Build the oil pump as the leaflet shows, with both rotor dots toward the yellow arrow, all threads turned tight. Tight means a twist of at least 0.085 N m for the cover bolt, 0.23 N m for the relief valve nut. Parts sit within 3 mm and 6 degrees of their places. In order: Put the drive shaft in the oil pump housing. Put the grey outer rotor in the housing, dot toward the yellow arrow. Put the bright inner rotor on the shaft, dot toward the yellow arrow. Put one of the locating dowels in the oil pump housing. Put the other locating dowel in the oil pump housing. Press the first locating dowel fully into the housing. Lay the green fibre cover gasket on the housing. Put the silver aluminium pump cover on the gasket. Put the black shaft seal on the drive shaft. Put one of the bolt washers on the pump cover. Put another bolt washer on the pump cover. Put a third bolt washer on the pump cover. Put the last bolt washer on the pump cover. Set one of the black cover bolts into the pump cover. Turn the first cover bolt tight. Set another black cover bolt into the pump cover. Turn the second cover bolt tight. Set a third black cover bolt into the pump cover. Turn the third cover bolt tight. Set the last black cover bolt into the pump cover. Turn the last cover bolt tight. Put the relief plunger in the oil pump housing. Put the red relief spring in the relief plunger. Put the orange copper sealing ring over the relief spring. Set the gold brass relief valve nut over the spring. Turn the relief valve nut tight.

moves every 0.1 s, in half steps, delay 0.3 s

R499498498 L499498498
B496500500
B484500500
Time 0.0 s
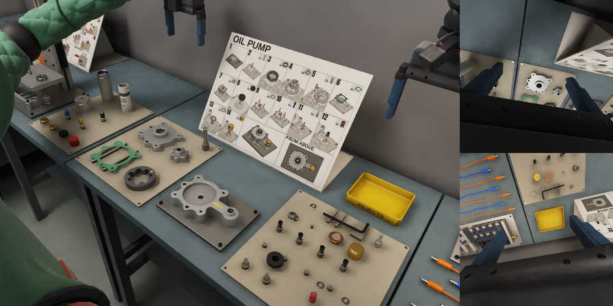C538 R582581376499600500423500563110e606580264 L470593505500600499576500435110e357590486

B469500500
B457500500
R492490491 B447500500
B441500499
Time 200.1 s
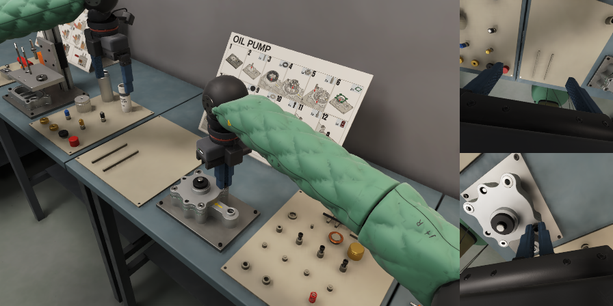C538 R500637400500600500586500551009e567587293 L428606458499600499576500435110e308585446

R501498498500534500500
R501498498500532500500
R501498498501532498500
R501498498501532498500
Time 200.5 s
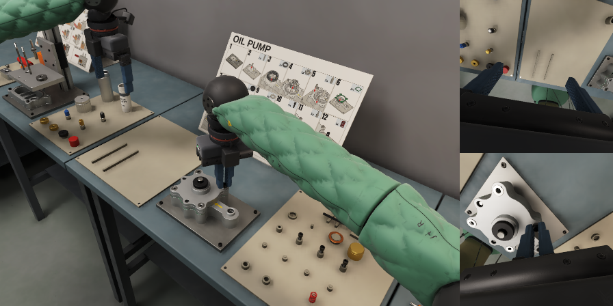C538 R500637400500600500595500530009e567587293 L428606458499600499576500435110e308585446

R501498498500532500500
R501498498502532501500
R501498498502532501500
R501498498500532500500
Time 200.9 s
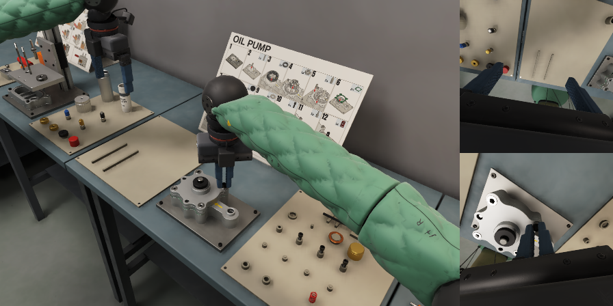C538 R500637400501600500600499507009e567587293 L428606458499600499576500435110e308585446

R501498498500526500500
hold
hold
hold
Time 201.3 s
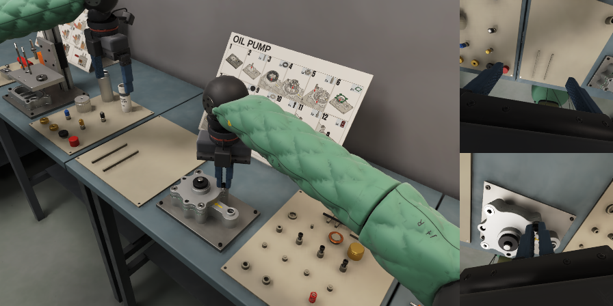C538 R500637400500600500599500486009e567587293 L428606458499600499576500435110e308585446

R501498498500518500500
R501498498500548500500
R501498498500572500500
R501498498502580499500
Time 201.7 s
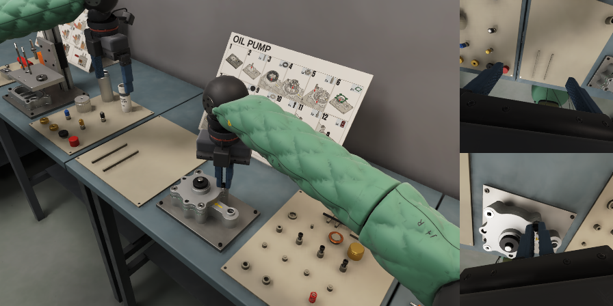C538 R500637400500600500598500480009e567587293 L428606458499600499576500435110e308585446

R501498498502582499500
R501498498500582500500
R501498498500580500500
R501498498500582500500
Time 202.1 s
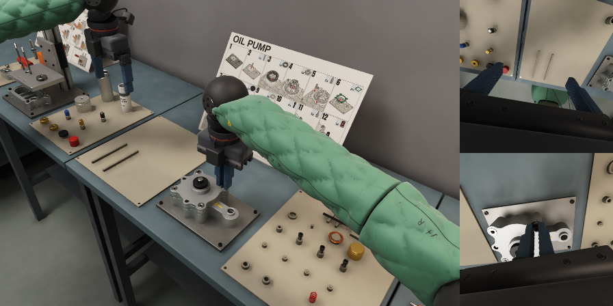C538 R500637399501600501574500432009e567586293 L428606458499600499576500435110e308585446

R501498498502582501500
R501498498502580501500
R501498498500582500500
R501498498500580500500
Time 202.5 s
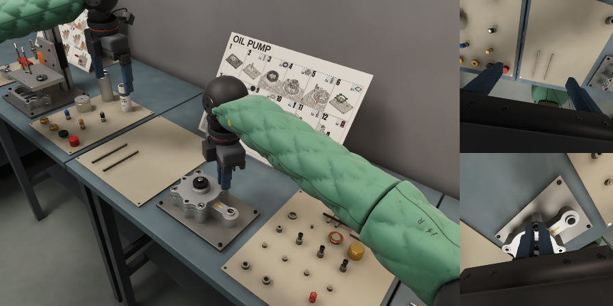C538 R500637399501600500525500403009e567586293 L428606458499600499576500435110e308585446

R501498498500564500500
R501498498500532500500
hold
hold
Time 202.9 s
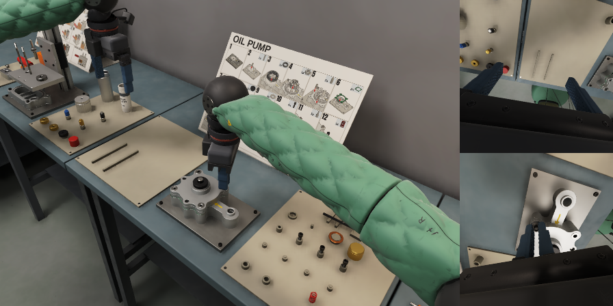C538 R499637398500600500471500404009e567585293 L428606458499600499576500435110e308585446

R501498498500500500507
hold
hold
hold
hold
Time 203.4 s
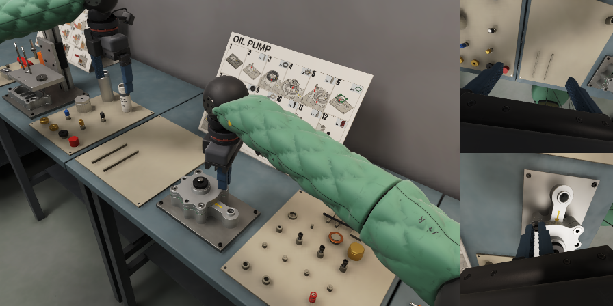C538 R499637398500600499467499406009e567585293 L428606458499600499576500435110e308585446

R499496496
hold
hold
hold
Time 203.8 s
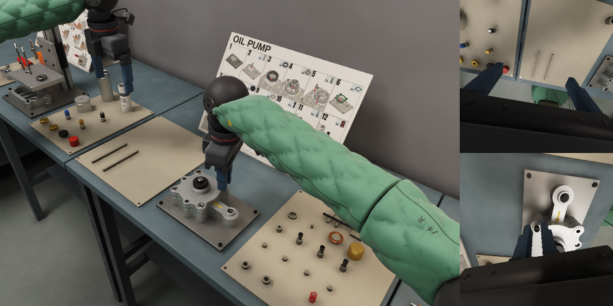C538 R499637399500600499467499406016e567585293 L428606458499600499576500435110e308585446

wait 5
R501496498500486500500
R499496498500462500500
R499498498500442500500
R499498498500434500500
R501498498500436500500
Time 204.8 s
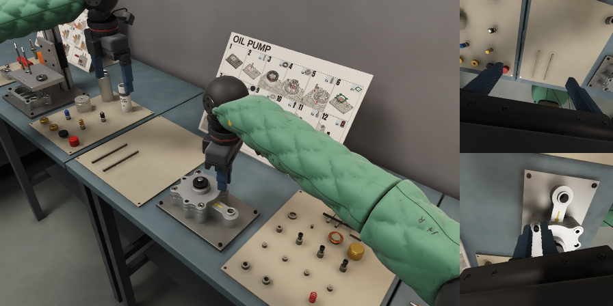C538 R500637398500600499473499404016e567585293 L428606458499600499576500435110e308585446

R501496498502436501500
R501498498502436501500
R501498496500434500500
R499498498500436500500
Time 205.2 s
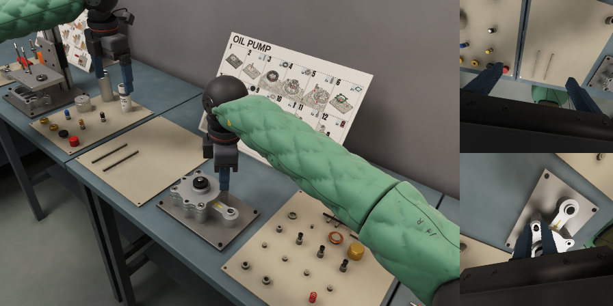C538 R500637399501600499519499402016e567587293 L428606458499600499576500435110e308585446

R499496498500436500500
R501496498500434500500
R501498496500434500500
R501498496500436500500
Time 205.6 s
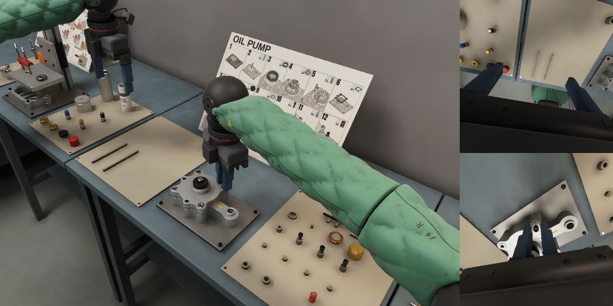C538 R500637399501600500561499420016e567588294 L428606458499600499576500435110e308585446

R499498498500436500500
R499496498500434500500
R501496498500436500500
R501496498502436501500
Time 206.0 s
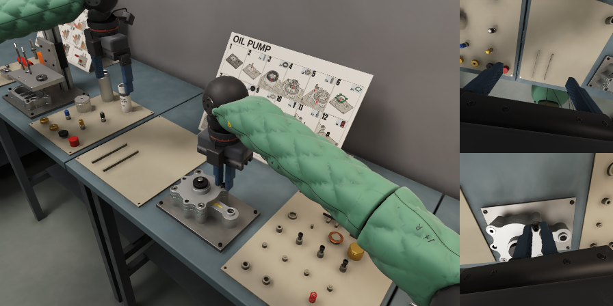C538 R500637399501600500590499456016e567590294 L428606458499600499576500435110e308585446

R501498498502436501500
R501498498500436500500
R501498498500436500500
R499498498500434500500
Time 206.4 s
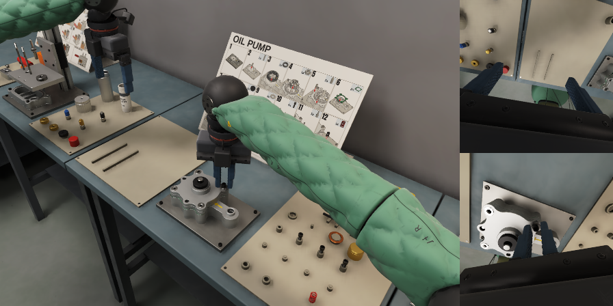C538 R500637400501600501600499502016e567591293 L428606458499600499576500435110e308585446

R499498498500434500500
R501496498500434500500
R501496498500436500500
R501498496500436500500
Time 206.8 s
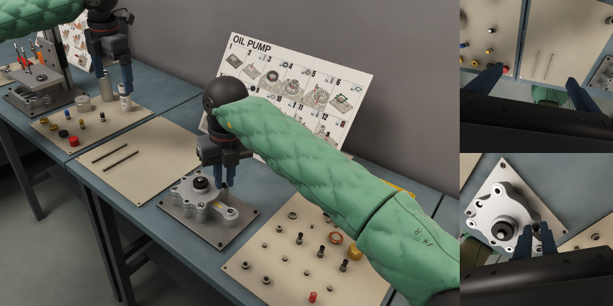C538 R500637400500600501589499546016e567592294 L428606458499600499576500435110e308585446

R499498496500436500500
R501496498502436501500
R501496498502448501500
R501498498500472500500
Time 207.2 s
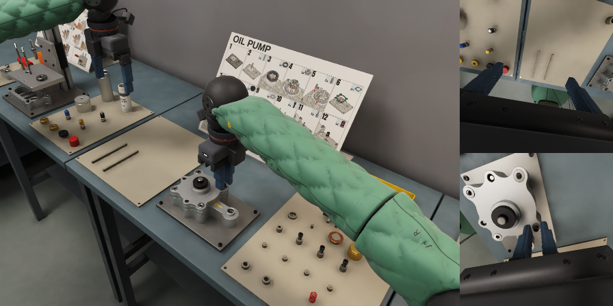C538 R500637401500600500559500581016e567593294 L428606458499600499576500435110e308585446

R499498496
R499496498
hold
hold
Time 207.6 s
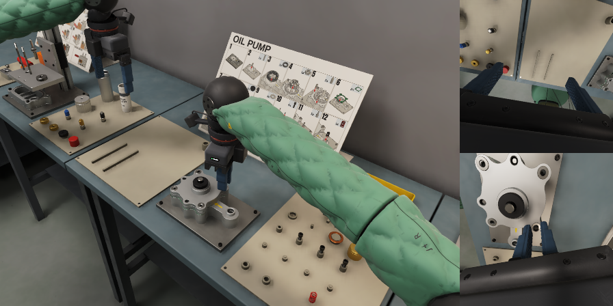C538 R499637401500600501532499595016e567594294 L428606458499600499576500435110e308585446

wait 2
R499498498500500500497
R499498498500500500497
R501498498500500500497
R501496498502500501497
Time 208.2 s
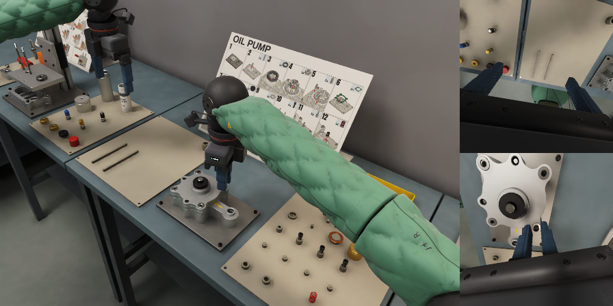C538 R499637401500600501533499595015e567594294 L428606458499600499576500435110e308585446

R501496498502500501497
hold
R501498498500500500497
hold
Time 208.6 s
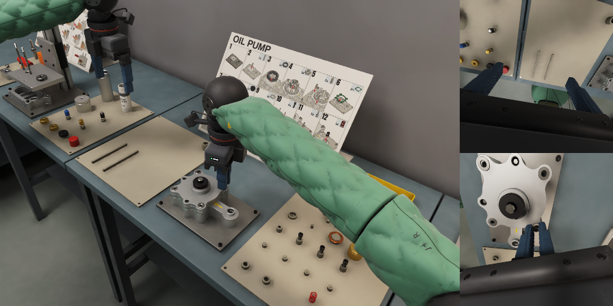C538 R499637401500600501533499595009e567594294 L428606458499600499576500435110e308585446

hold
hold
hold
hold
hold
hold
hold
R501496496
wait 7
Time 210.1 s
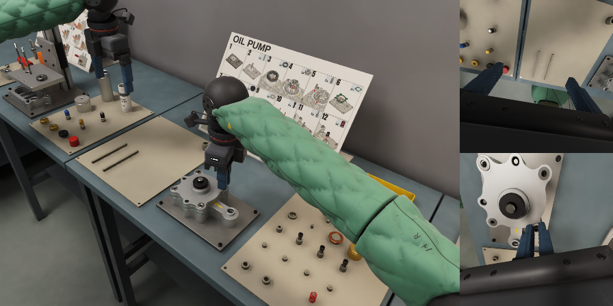C538 R499637401500600501533499595009e567594294 L428606458499600499576500435110e308585446

R501496498501518498500
R501496498501550498500
R501496498500574500500
R501496498500584500500
R501496498500584500500
R499496498500584500500
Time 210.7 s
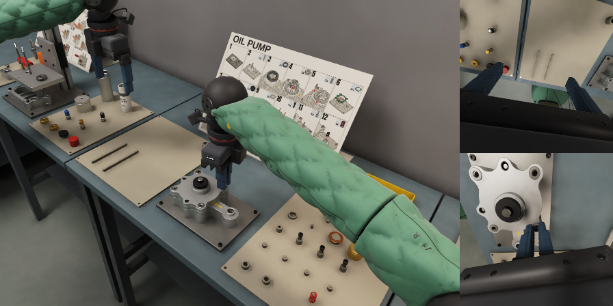C538 R499637401500600501559499581009e567594294 L428606458499600499576500435110e308585446

R499496498500584500500
R499496498500584500500
R499496498502582501500
R499496498502582501500
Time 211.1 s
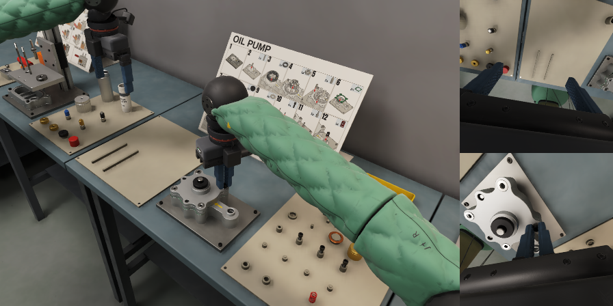C538 R500637400501600500594499533009e567594294 L428606458499600499576500435110e308585446

R499496498500584500500
R499496498500584500500
R499496498500582500500
R501496498502584501500
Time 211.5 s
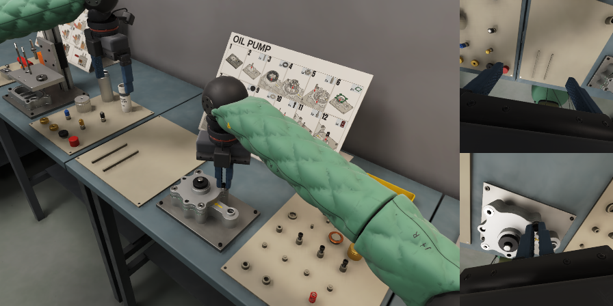C538 R500637400501600500596499474009e567594294 L428606458499600499576500435110e308585446

R501496496502582501500
R501496498500584500500
R501496498500584500500
R499496498500584500500
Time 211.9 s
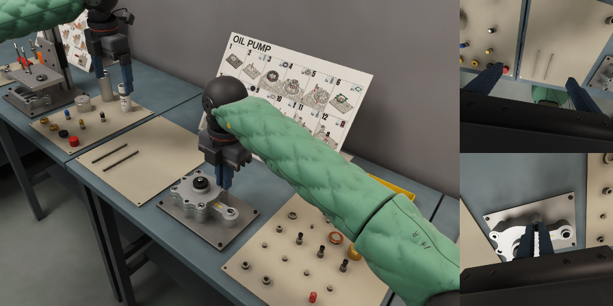C538 R500637399501600500565499424009e567594294 L428606458499600499576500435110e308585446

R499496498502584501500
R501496496502582501500
R501496496500584500500
R501496496500566500500
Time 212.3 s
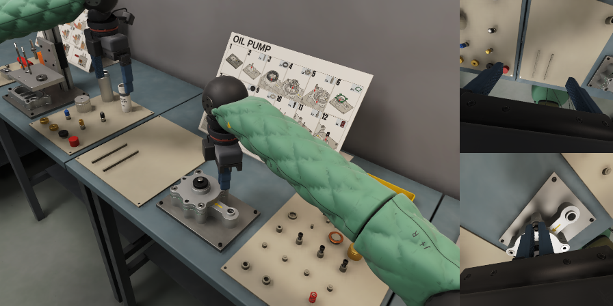C538 R500637399501600499512499401009e567593294 L428606458499600499576500435110e308585446

R499496498500534500500
hold
hold
hold
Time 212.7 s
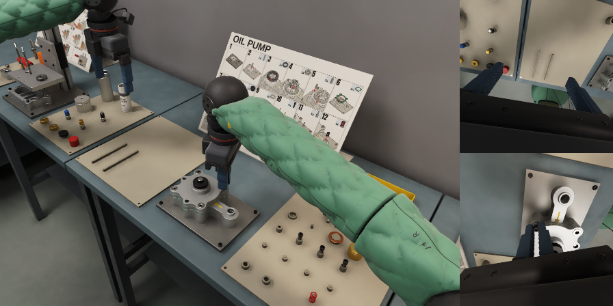C538 R499637398501600499467500406009e567594294 L428606458499600499576500435110e308585446

R501498498500500500507
hold
hold
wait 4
R499496496
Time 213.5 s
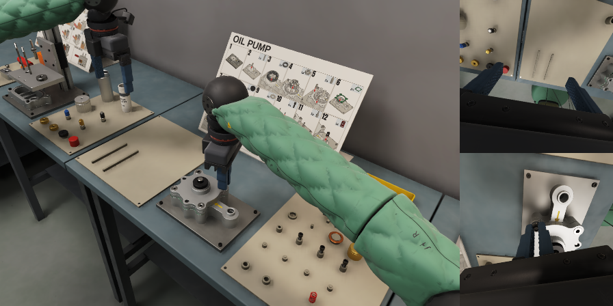C538 R499637398501600499467499406009e567594294 L428606458499600499576500435110e308585446

hold
hold
hold
hold
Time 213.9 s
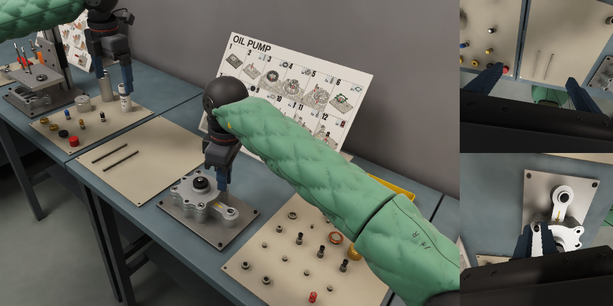C538 R499637398501600499467499406016e567594294 L428607458499600499576500435110e308585446

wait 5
R501498498500486500500
R501498498500462500500
R501496498500444500500
R499496498500436500500
R499498498500436500500
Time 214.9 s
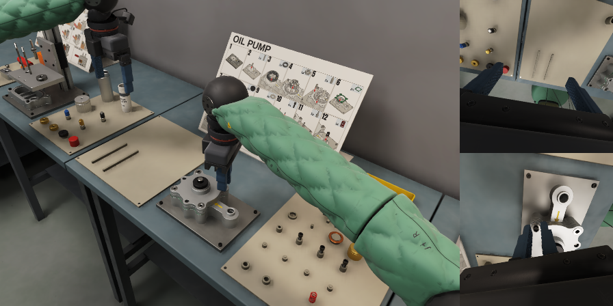C538 R500637398501600499473499404016e567594294 L428606458499600499576500435110e308585446

R499498498500434500500
R501498498500434500500
R501498498500434500500
R501498496500436500500
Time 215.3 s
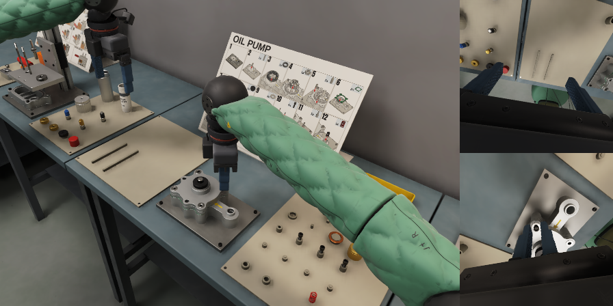C538 R500637399501600499518499402016e567594294 L428606458499600499576500435110e308585446

R501496496500434500500
R501496496502436501500
R501498498502436501500
R499498498500436500500
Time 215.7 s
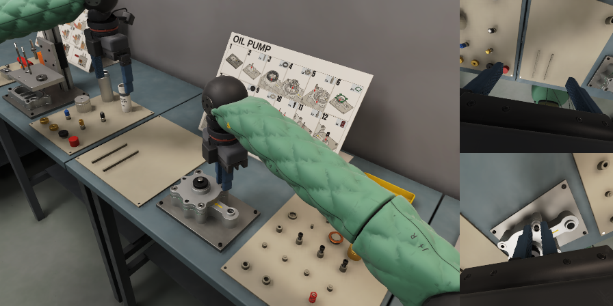C538 R500637399501600500561499421016e567595294 L428606458499600499576500435110e308585446

R499496498500436500500
R499496498500436500500
R501498498500436500500
R501498498500436500500
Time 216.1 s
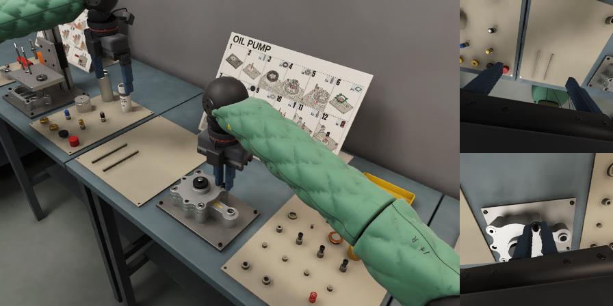C538 R500637399501600500590499456016e567596294 L428606458499600499576500435110e308585446

R501496498500436500500
R501496498500436500500
R501496498500436500500
R501498498502434501500
